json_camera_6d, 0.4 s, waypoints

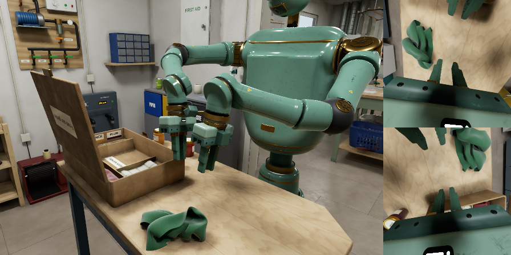R -37 86 740, 3 100 5, -72 6 -69, 13. L 40 107 667, -17 95 26, 72 -6 69, 24. Base. Camera 438, 1 -95 -30
{"right": {"position": [-0.037, 0.086, 0.740], "rotation": [0.692, 0.015, -0.722, -0.721, 0.058, -0.690], "gripper": 0.013}, "left": {"position": [0.040, 0.107, 0.667], "rotation": [-0.672, -0.305, 0.675, 0.720, -0.058, 0.691], "gripper": 0.024}, "base": [0.000, 0.000, 0.000]}

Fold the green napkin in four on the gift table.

{"right": {"position": [-0.036, 0.085, 0.740], "rotation": [0.692, 0.015, -0.722, -0.721, 0.058, -0.690], "gripper": 0.013}, "left": {"position": [0.040, 0.107, 0.667], "rotation": [-0.672, -0.305, 0.675, 0.720, -0.058, 0.692], "gripper": 0.024}, "base": [-0.027, 0.077, 0.001]}
